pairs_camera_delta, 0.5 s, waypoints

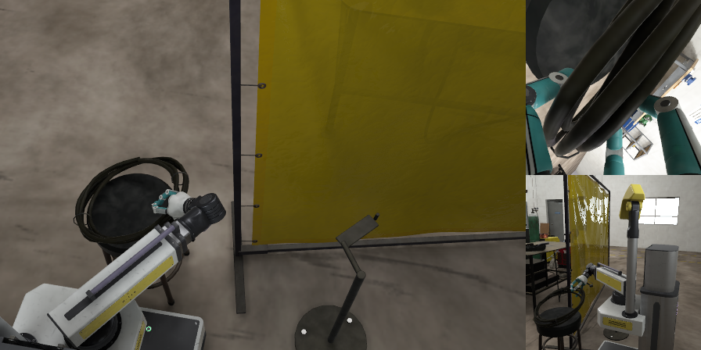R -334 100 1873, -74 0 68, -51 -65 -56, 33, tips 0 -53 145, 2 14 139, -5 5 140. Camera 2379, 3 -53 -85

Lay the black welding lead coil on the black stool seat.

position x=+0 y=+29 z=+44 rotation rx=+1.1 ry=-0.8 rz=+0.7 grip=-16 thumb thumb_x=+0 thumb_y=+23 thumb_z=-2 index index_x=-9 index_y=-18 index_z=-10 middle middle_x=+12 middle_y=-10 middle_z=-10
